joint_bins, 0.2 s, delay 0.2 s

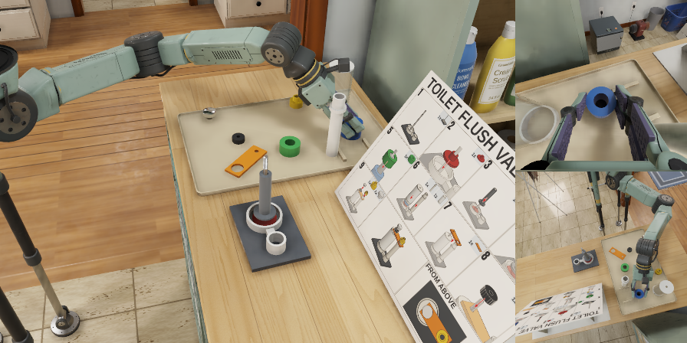R joints -36 86 72 83 115 68 -26, 959 -94 903, 64 -23 -73, -34 -94 0, 46. Torso joints 579. Base. Camera 513 -931 1565, 19 72 -66, 97 -25 1

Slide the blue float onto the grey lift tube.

129 137 121 126 119 135 132 82 128 128 128 128
